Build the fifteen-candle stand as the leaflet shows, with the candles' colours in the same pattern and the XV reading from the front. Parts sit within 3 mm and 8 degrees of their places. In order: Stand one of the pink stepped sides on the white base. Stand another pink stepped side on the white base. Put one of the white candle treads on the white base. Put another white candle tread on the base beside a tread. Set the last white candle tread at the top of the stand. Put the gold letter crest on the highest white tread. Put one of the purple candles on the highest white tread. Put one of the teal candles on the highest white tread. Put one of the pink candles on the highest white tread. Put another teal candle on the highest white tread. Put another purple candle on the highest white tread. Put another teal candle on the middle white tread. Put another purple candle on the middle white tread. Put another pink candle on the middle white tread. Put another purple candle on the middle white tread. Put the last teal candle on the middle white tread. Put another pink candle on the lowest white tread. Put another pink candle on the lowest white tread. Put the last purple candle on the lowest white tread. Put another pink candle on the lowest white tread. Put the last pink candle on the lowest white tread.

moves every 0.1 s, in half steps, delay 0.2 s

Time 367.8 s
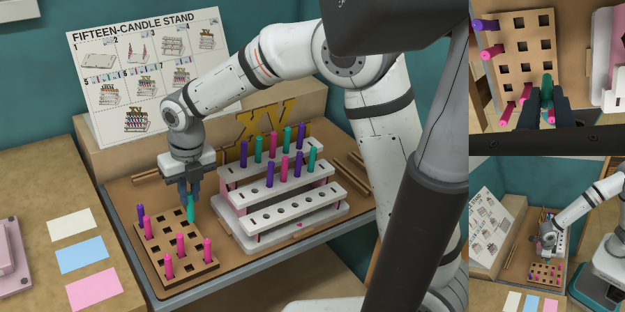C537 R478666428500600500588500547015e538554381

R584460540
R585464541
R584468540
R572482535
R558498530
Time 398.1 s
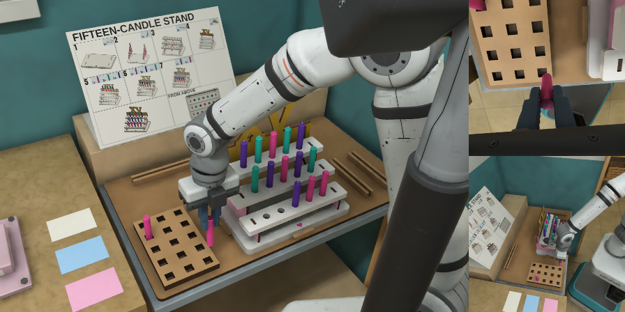C537 R490669414499600500588501547015e547549373

R591474556
R591476556
R589480555
R582490551
R570504544
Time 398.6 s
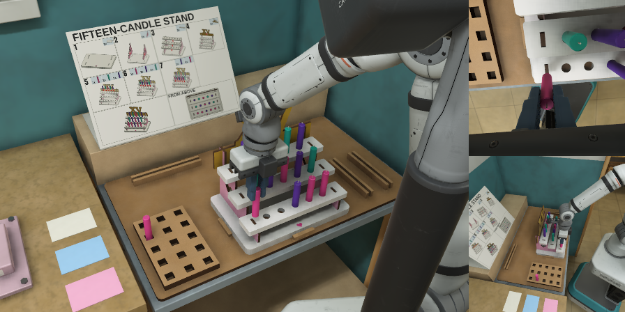C537 R514662429499600500588501547015e560546372

R547520531
R523530516
R508522506
R502508501
hold
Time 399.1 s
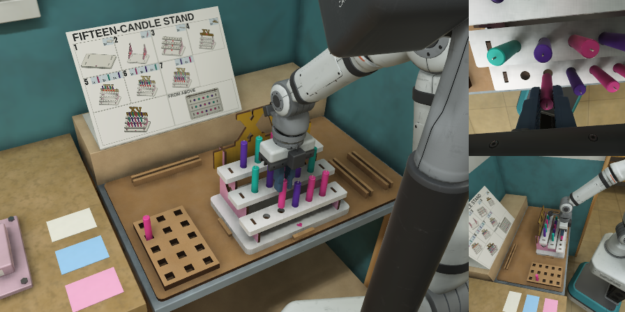C537 R527666437500600500588500547015e563546375

hold
R500506500
R502512501
R502512501
R500510500
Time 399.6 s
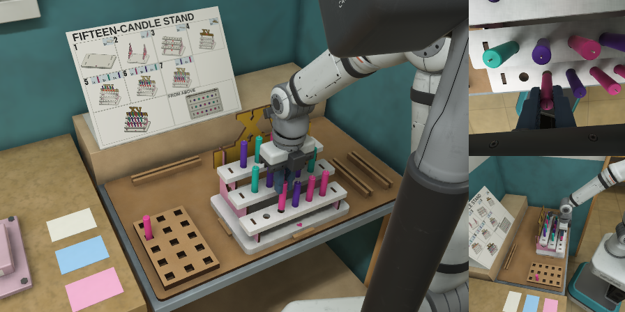C537 R528667437500600500588500547015e563546376

R500508500
R499510502
R500512500
R500512500
R500506500
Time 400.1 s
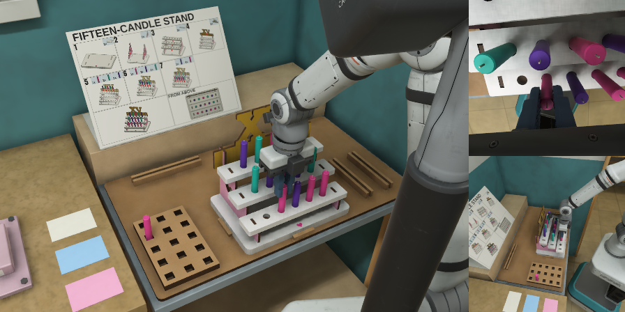C537 R528670438500600500588500547015e562547378

hold
hold
R500500500500500500515
hold
hold
hold
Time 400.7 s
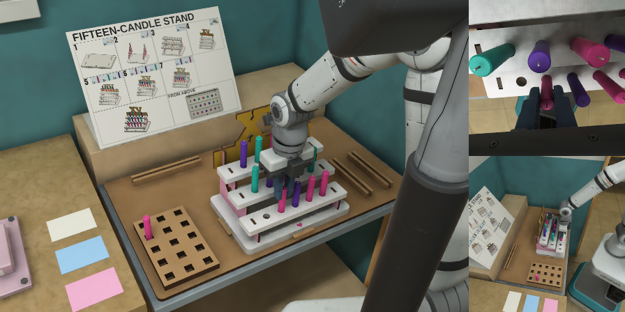C537 R528671437500600500588500547021e561547379

R500488500
R500468500
R494454495
R484456492
R461468484
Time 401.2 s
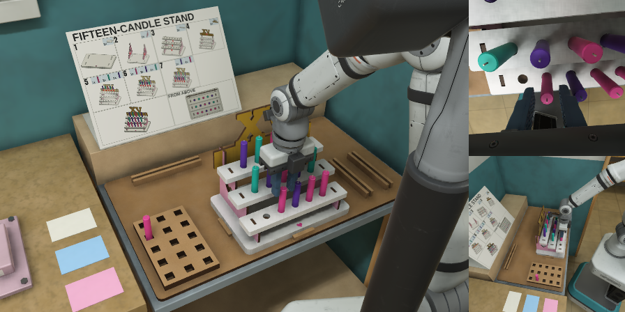C537 R528667438500600500588500547030e562546377

R438484475
R418500467
R409512462
R405518464
R403520467
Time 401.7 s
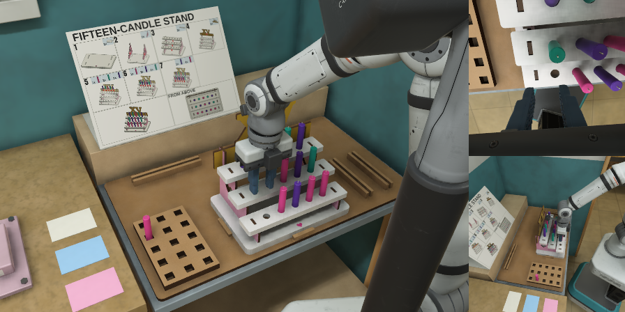C537 R512662431500600501588499547030e561546373

R401520476
R399522482
R400522490
R398520499
R397520506
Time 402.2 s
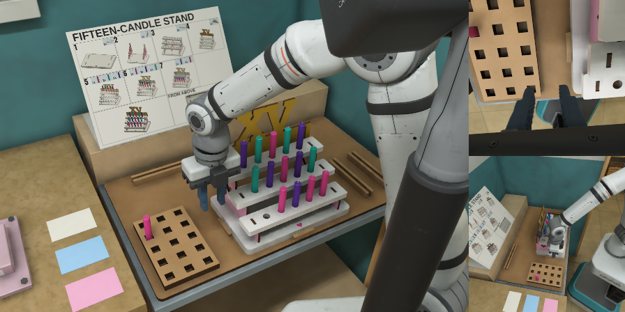C537 R486667424501600500588499547030e546550378

R397522509
R403522511
R412524510
R433530510
R461538507
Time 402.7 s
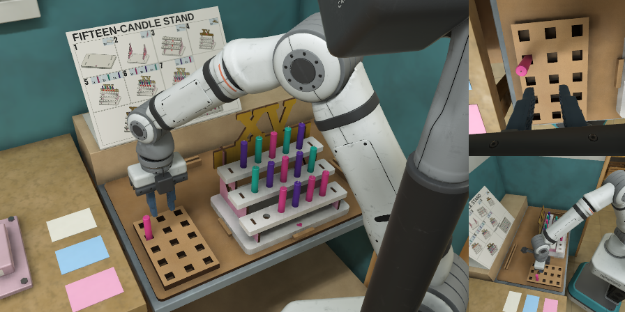C537 R459673425501600500588499547030e527560384

R485542503
R496540502
R500530500
hold
hold
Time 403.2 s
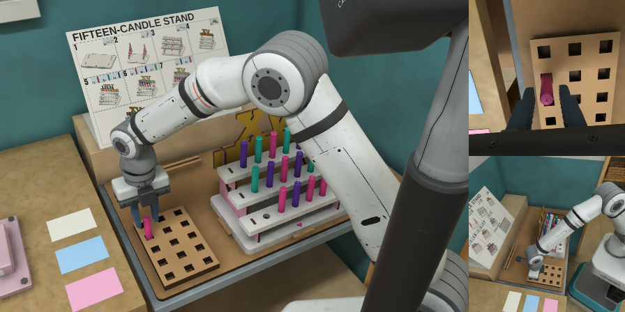C537 R451683426500600500588500547030e517569388

R500500500
hold
hold
R500500500500500500471
hold
hold
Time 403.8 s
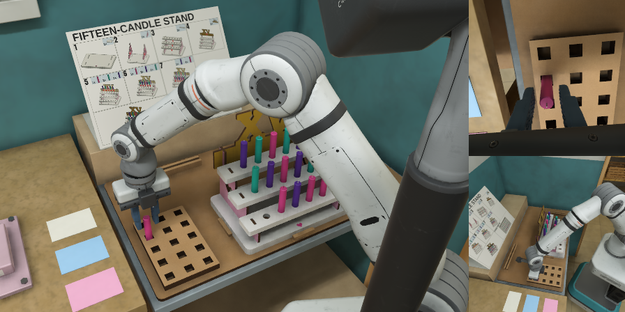C537 R451684426500600500588500547030e516569388

hold
hold
hold
R501496498
R501478498
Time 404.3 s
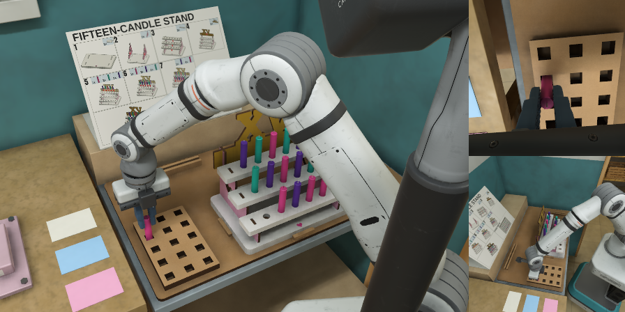C537 R451684426500600500588500547015e516569389

R503462500
R515458497
R535464492
R563470486
R585474484
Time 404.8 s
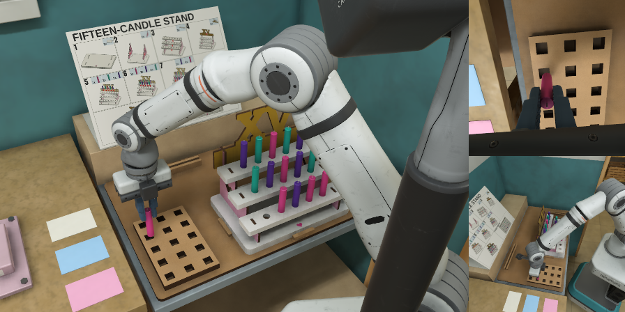C537 R453677426500600500588500547015e519566387

R596476483
R601478484
R602480492
R602480501
R600480510
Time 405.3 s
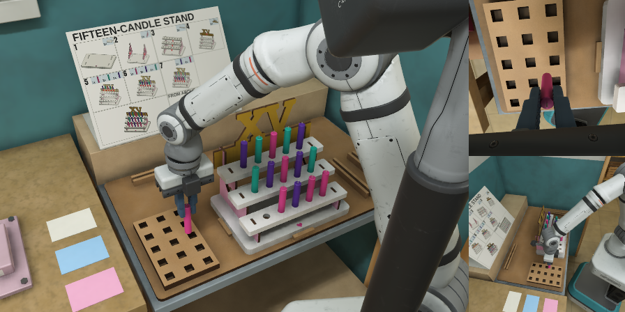C537 R477670422499600500588500547015e536554381

R600478517
R599478527
R596480534
R587486535
R574494529
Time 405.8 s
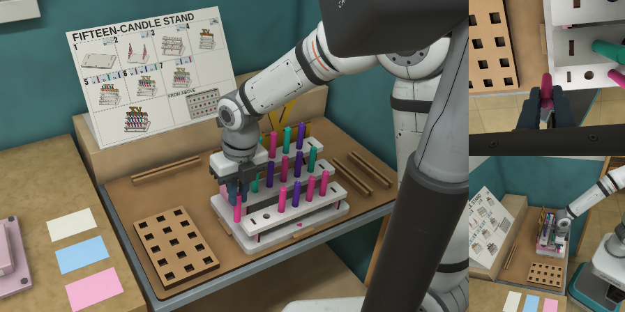C537 R504665427499600500588501547015e554547375

R549508522
R527518511
R511514506
hold
R500500500
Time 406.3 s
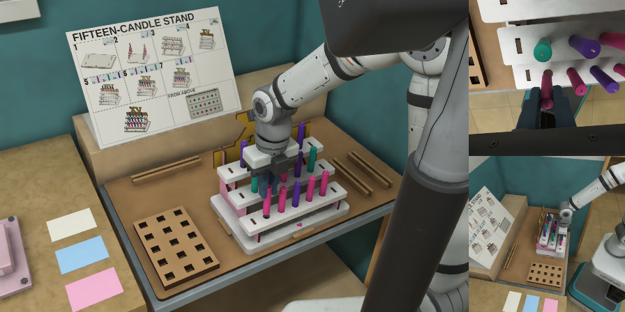C537 R519666432500600500588500547015e561546374

hold
hold
R500506503
R500512503
R500512500
R500510500
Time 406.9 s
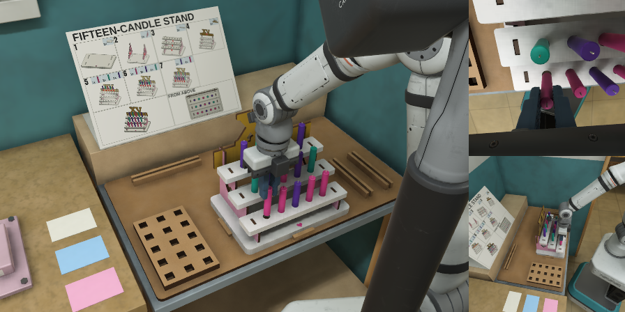C537 R519667433500600500588500547015e560546375

R500508500
R500510500
R500512500
R500512500
hold
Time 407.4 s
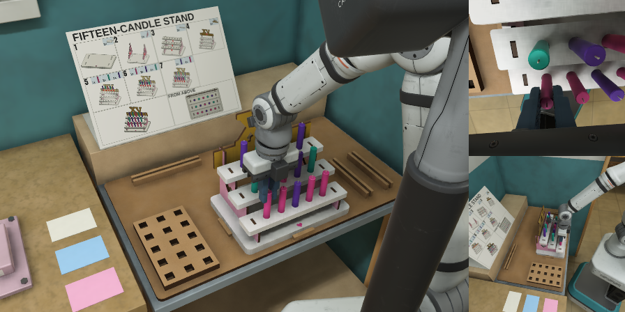C537 R519670433500600500588500547015e559547377

hold
R500500500500500500516
hold
hold
hold
hold
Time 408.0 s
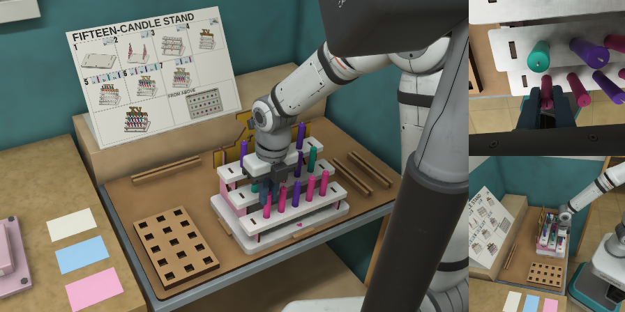C537 R519671433500600500588500547018e558547378

hold
R500496500
R500480500
R501460498
R506442489
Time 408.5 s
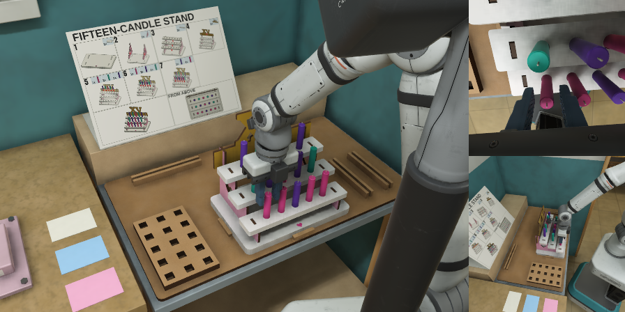C537 R519670433500600500588500547031e558547378

R511432480
R517424467
R521420458
R521428458
R518442465
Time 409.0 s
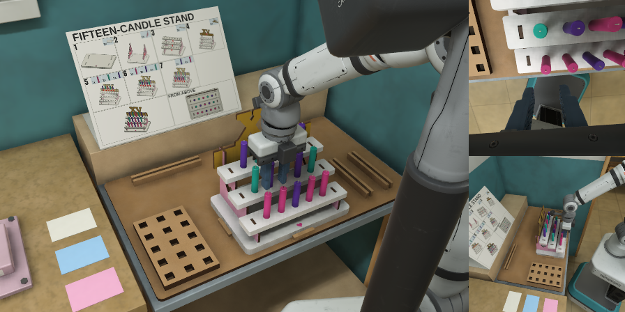C537 R521653428500600500588500547031e567544366

R510468482
R502488494
hold
R500500500
hold
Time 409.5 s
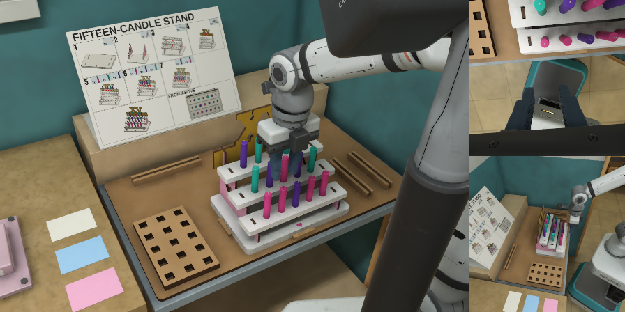C537 R524642422500600500588500547031e575543354

hold
hold
hold
hold
hold
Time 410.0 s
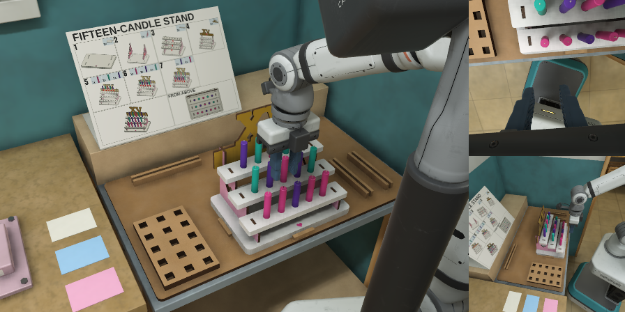C537 R525642422500600500588500547031e575543354

hold
hold
hold
hold
hold
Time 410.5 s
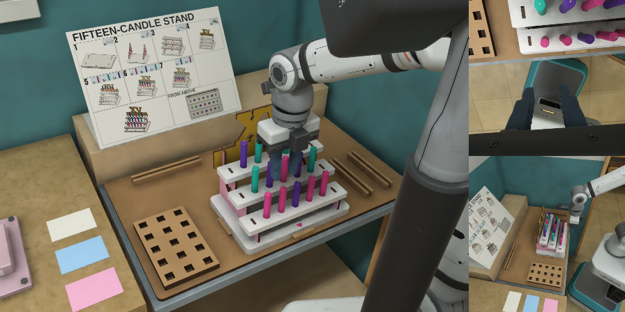C537 R525642422500600500588500547031e575543354

done
